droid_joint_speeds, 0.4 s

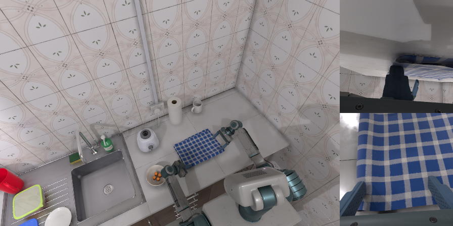R joints 20 20 80 62 -100 -86, 582 -272 893, 0 67 -74, 100 0 1, 97. L joints 7 -9 94 46 -93 101, 513 0 887, 7 -83 -56, 100 8 -1, 0. Torso joints 857. Camera -10 277 2236, 60 -20 -77, -41 -91 -8

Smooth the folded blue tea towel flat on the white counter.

[0.00, -0.01, -0.05, -0.02, 0.03, -0.04, 0.12, 0.00, 0.00, 0.00, 0.00, 0.00, 0.00, 1.00, 0.000]
